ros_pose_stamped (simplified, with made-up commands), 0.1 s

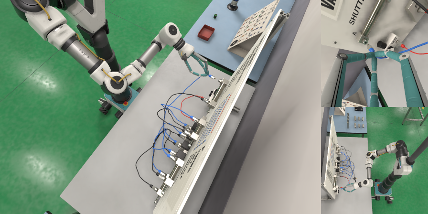R 615 186 278, 84 9 -54, -53 -6 -84, 0, tips 0 -5 197, 6 2 198, -5 2 198. Base. Camera 709 -396 1038, -22 33 -92, 81 59 2
pose: {position: {x: 0.6152, y: 0.1858, z: 0.2779}, orientation: {x: -0.652, y: 0.586, z: -0.320, w: 0.359}}
gripper: {position: 0.0000}
thumb: {thumb_x: 0.0000, thumb_y: -0.0045, thumb_z: 0.1971}
index: {index_x: 0.0056, index_y: 0.0022, index_z: 0.1976}
middle: {middle_x: -0.0051, middle_y: 0.0022, middle_z: 0.1978}
base: {forward: 0.0000, left: 0.0000, turn_left: 0.000}

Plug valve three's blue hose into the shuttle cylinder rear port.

pose: {position: {x: 0.6177, y: 0.1862, z: 0.2790}, orientation: {x: -0.652, y: 0.586, z: -0.320, w: 0.359}}
gripper: {position: 0.0170}
thumb: {thumb_x: 0.0000, thumb_y: 0.0095, thumb_z: 0.1913}
index: {index_x: -0.0143, index_y: -0.0087, index_z: 0.1875}
middle: {middle_x: 0.0151, middle_y: -0.0090, middle_z: 0.1880}
base: {forward: 0.0002, left: 0.0001, turn_left: 0.000}
